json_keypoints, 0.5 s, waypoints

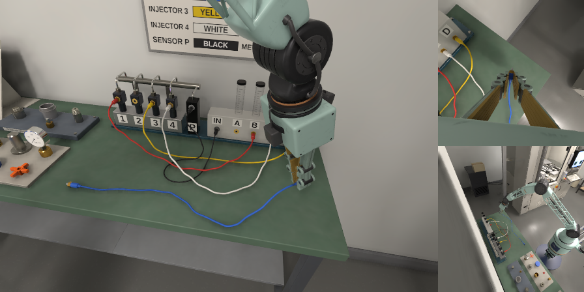R 593 -829 100, 19 -30 -94, -87 -49 -2, 12. Base. Camera 160 -681 508, 78 11 -61, 16 -99 3
{"arm": {"points": [570.4, -793.3, 212.7, 607.2, -820.8, 100.6, 579.2, -836.7, 100.0]}, "base": [0.0, 0.0, 0.000]}

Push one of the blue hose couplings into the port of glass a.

{"arm": {"points": [645.8, -701.0, 216.9, 686.9, -708.1, 104.0, 677.8, -726.0, 103.6]}, "base": [0.1, 0.0, 0.000]}
